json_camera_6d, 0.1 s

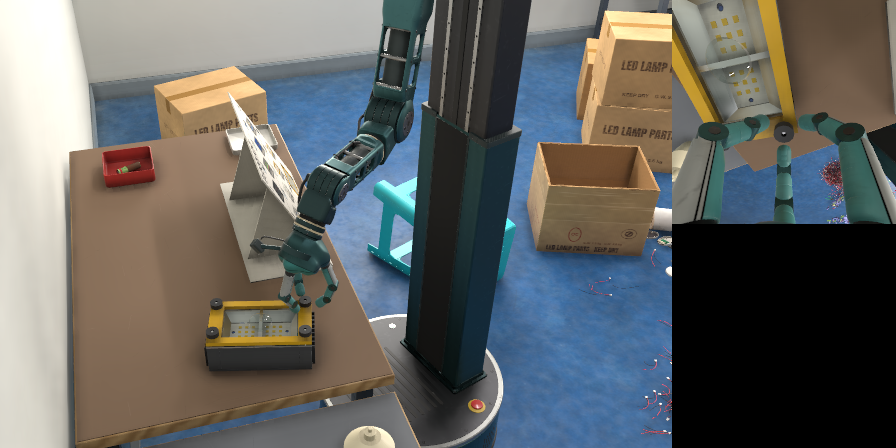R -61 148 1539, 0 81 58, 64 -45 63, 40, tips 0 -29 152, 25 14 153, -24 14 152. Base. Camera 1117, 0 -81 -58
{"arm": {"position": [-0.061, 0.148, 1.539], "rotation": [-0.772, -0.371, 0.516, 0.635, -0.447, 0.630], "gripper": 0.040, "thumb": [0.000, -0.029, 0.152], "index": [0.025, 0.014, 0.153], "middle": [-0.024, 0.014, 0.152]}, "base": [0.000, 0.000, 0.000]}

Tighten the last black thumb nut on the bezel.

{"arm": {"position": [-0.061, 0.148, 1.539], "rotation": [-0.771, -0.371, 0.517, 0.636, -0.447, 0.629], "gripper": 0.031, "thumb": [0.000, -0.025, 0.152], "index": [0.020, 0.011, 0.153], "middle": [-0.020, 0.012, 0.152]}, "base": [0.000, 0.000, 0.000]}
